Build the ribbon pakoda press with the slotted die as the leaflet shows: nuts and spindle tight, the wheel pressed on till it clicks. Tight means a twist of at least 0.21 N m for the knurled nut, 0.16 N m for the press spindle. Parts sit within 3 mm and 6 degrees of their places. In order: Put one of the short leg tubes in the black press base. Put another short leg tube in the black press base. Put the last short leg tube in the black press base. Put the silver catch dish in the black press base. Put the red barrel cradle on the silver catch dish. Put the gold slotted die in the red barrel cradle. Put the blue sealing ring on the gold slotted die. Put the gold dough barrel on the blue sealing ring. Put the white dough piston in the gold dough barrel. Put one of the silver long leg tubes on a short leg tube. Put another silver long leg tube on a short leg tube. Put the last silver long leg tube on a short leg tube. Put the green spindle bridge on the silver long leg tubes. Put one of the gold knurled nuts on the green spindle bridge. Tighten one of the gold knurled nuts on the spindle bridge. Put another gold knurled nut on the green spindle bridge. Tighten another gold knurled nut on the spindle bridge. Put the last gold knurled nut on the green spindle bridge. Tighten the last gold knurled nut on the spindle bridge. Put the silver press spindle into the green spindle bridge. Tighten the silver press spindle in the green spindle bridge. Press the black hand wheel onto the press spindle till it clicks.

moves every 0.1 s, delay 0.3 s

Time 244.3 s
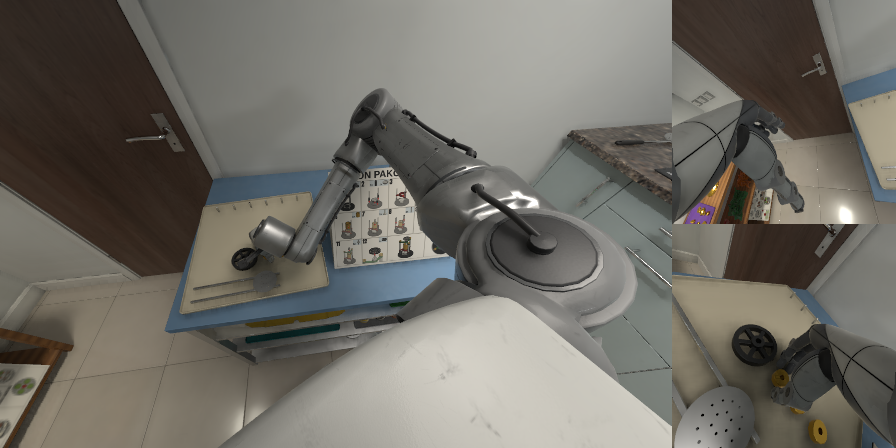C550 R441653347500600500440500580027t515529634i525573635m507571635r489543572e521556368 L356542295500600500558500418104t509510633i525388635m507387635r489387631e348546208 E465550

Rt500499500i500496500m500500499
Ri500496500m500501499
Rt500503499i501500500m500497499r500500499
Rt501509498i500499499m500495499r500500498
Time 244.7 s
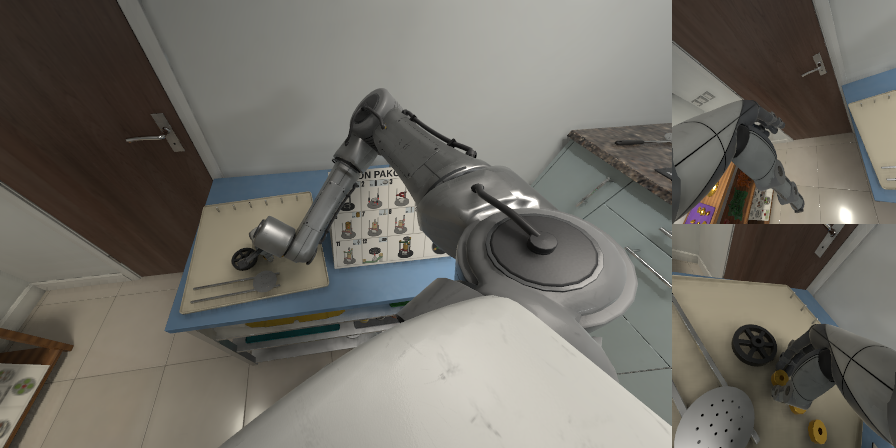C550 R441653347500600500440500580022t515530634i525569635m507568636r489543572e521556368 L356542295500600500558500418104t509510633i525388635m507387635r489387631e348546208 E465550

Rt501509498m500495499r500500497
Rt501506499m500497499r500500497
R501498500t500507499i499498500m500496499r500500497
R501490500t501508498m500495498r500500497
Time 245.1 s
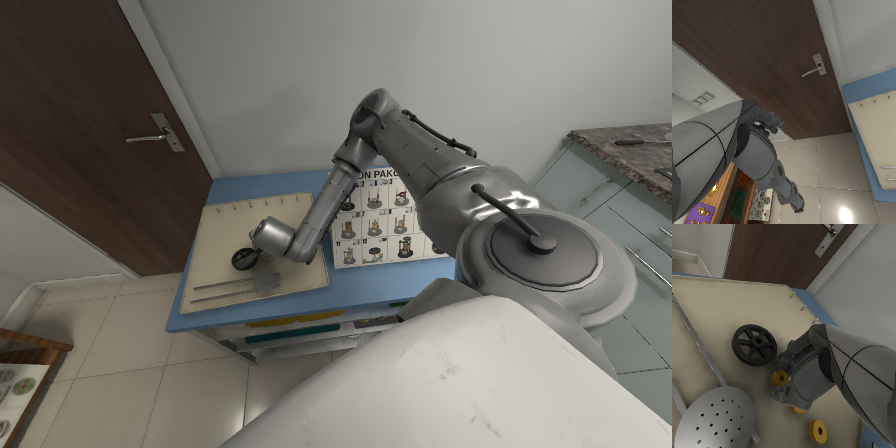C550 R441653347500600500440500580021t515531634i526568635m507568635r489543570e521556368 L356542295500600500558500418104t509510633i525388635m507387635r489387631e348546208 E465550

R501479500t501508498i499497499r500500497
R501466500t500508498m500494498r500500497e502474502
R501455499t500508498r500501497e504464502
R501444500t500509498i500497499r500501497e507455501
